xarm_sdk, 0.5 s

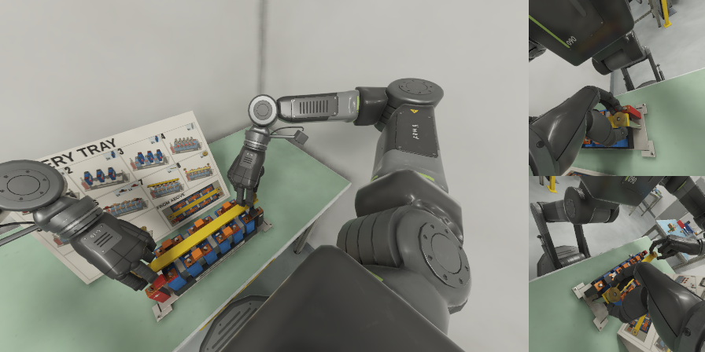R 316 -237 122, 0 0 -100, -42 91 0, 31, tips 14 24 124, 25 70 126, 6 71 125, -9 41 59, -21 40 53. L 315 57 122, -1 0 -100, 94 35 -1, 32, tips 15 -23 125, 24 -70 125, 6 -70 125, -10 -40 60, -22 -39 54. Base. Head -42 45. Camera 87 -55 529, 48 -47 -74, -67 -74 5
right.set_servo_cartesian([315.8, -236.8, 121.6, -179.9, 0.1, -154.9])
right.set_gripper_position(277)
right.move_thumb(14.0, 24.3, 123.9)
right.move_index(24.7, 70.5, 125.9)
right.move_middle(6.4, 70.9, 125.1)
right.move_ring(-9.4, 40.6, 58.8)
right.move_little(-21.4, 40.3, 52.8)
left.set_servo_cartesian([315.3, 57.4, 122.5, -179.5, -0.3, 110.5])
left.set_gripper_position(279)
left.move_thumb(15.2, -23.2, 124.6)
left.move_index(23.7, -69.8, 125.2)
left.move_middle(6.4, -69.7, 124.9)
left.move_ring(-9.9, -40.2, 59.6)
left.move_little(-21.6, -39.3, 54.2)
base.move(0.0, 0.0, 0.0)
head.move(-41.9, 45.1)

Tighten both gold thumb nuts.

right.set_servo_cartesian([314.6, -236.6, 121.7, -180.0, 0.3, -94.8])
right.set_gripper_position(215)
right.move_thumb(15.0, 28.2, 124.0)
right.move_index(23.9, 64.0, 125.1)
right.move_middle(6.4, 64.9, 125.2)
right.move_ring(-10.4, 40.6, 65.8)
right.move_little(-21.4, 39.3, 59.8)
left.set_servo_cartesian([314.4, 57.8, 122.4, -179.8, -0.1, 167.8])
left.set_gripper_position(194)
left.move_thumb(15.2, -30.6, 124.7)
left.move_index(23.8, -64.2, 125.3)
left.move_middle(6.5, -64.1, 125.1)
left.move_ring(-9.9, -40.2, 66.6)
left.move_little(-21.6, -39.3, 59.2)
base.move(0.0, -0.1, 0.0)
head.move(-41.8, 45.1)
